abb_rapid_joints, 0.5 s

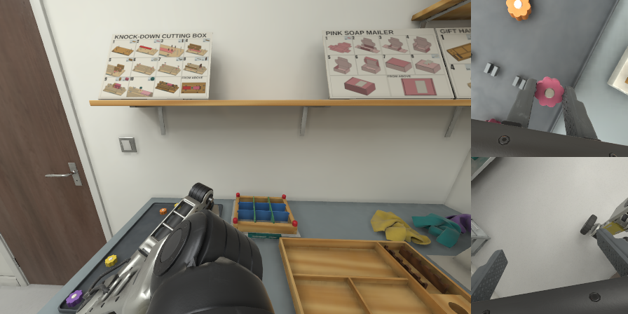R joints 145 53 -123 120 -51 115 -169, 272 -289 341, -32 -34 -88, -73 68 0, 110. L joints -45 17 79 119 -140 100 40, 23 601 78, -1 31 -95, 100 2 -1, 32. Torso joints 481. Base. Head 80 18. Camera 56 92 539, 17 94 -31, 98 -17 0
T_ROB_R: MoveAbsJ [145.2,53.3,-122.9,120.2,-51.5,115.3,-168.9], vmax, fine, tool0;
T_ROB_R: g_MoveTo 110.0;
T_ROB_L: MoveAbsJ [-44.9,16.6,79.2,119.4,-140.4,99.6,40.1], vmax, fine, tool0;
T_ROB_L: g_MoveTo 32.4;
Set_torso [481.1];
Set_base [0.0,0.0,0.0];
Set_head [80.0,17.9];

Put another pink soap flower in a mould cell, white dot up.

T_ROB_R: MoveAbsJ [145.3,53.3,-122.9,120.1,-51.4,115.3,-168.9], vmax, fine, tool0;
T_ROB_L: MoveAbsJ [-45.1,30.6,67.5,123.1,-136.9,102.4,54.6], vmax, fine, tool0;
T_ROB_L: g_MoveTo 28.6;
Set_head [79.9,17.9];
